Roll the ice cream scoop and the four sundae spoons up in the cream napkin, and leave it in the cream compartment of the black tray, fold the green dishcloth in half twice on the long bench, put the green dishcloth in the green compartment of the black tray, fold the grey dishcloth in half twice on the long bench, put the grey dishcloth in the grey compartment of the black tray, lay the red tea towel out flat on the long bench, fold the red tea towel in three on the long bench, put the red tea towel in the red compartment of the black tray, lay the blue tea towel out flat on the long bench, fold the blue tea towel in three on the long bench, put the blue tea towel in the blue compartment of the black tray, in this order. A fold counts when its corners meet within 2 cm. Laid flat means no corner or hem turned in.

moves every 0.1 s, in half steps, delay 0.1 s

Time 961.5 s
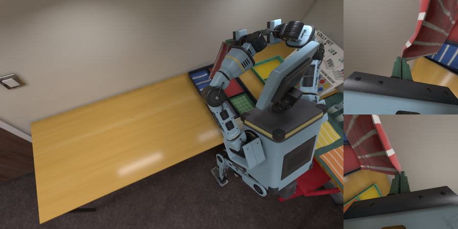C562 R635670480468562572474421556002e715680453 L585670458468561572525579444002e557676370

hold
hold
hold
hold
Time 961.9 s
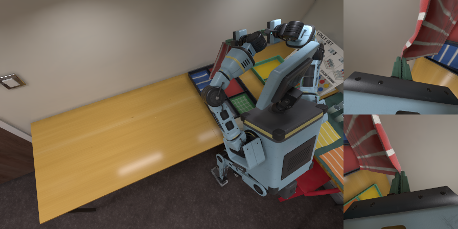C562 R635670480468562572474421556002e715680453 L585670458468561572525579444002e557676370

hold
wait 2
B500501500
B499503500
B498504500
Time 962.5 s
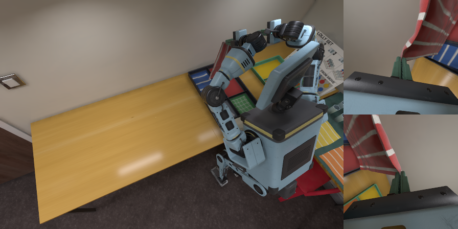C562 R635670480468562572474421556002e715680453 L585670458468561572525579444002e557676370

R498500499 B498506500
B498508500
B497510499
B496511499
